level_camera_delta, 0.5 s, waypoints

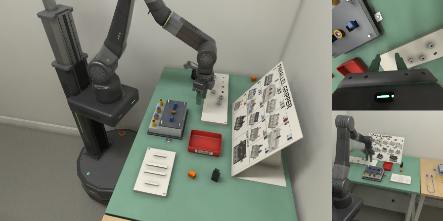R 156 685 814, 0 100 0, 54 1 84, 42. Base. Camera 774, 0 68 73, 100 1 0

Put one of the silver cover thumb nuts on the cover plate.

R568513535501422500500
